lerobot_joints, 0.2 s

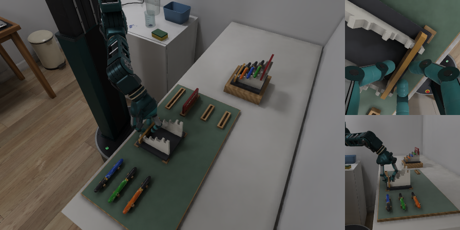R joints 55 10 83 33 -63 127, 370 -309 895, 6 -2 -100, -99 16 -6, 25, tips 0 -22 153, 17 10 152, -18 10 152. Torso joints 837. Base. Camera 630 -698 1526, -24 59 -77, 92 38 0
{"j1.pos": 54.7, "j2.pos": 10.3, "j3.pos": 82.7, "j4.pos": 32.9, "j5.pos": -63.3, "j6.pos": 126.8, "grip.pos": 17, "thumb_x.pos": 0.0, "thumb_y.pos": -22.1, "thumb_z.pos": 152.8, "index_x.pos": 17.3, "index_y.pos": 10.0, "index_z.pos": 152.0, "middle_x.pos": -18.0, "middle_y.pos": 10.4, "middle_z.pos": 151.9, "t1.pos": 837.1, "forward.pos": 0.0, "left.pos": 0.0, "turn_left.pos": 0.0}

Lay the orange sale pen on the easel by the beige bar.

{"j1.pos": 54.7, "j2.pos": 10.3, "j3.pos": 82.7, "j4.pos": 32.9, "j5.pos": -63.3, "j6.pos": 126.8, "grip.pos": 21, "thumb_x.pos": 0.0, "thumb_y.pos": -24.6, "thumb_z.pos": 152.6, "index_x.pos": 20.4, "index_y.pos": 11.7, "index_z.pos": 152.1, "middle_x.pos": -21.1, "middle_y.pos": 12.2, "middle_z.pos": 152.0, "t1.pos": 837.1, "forward.pos": -0.2, "left.pos": 0.0, "turn_left.pos": 0.0}
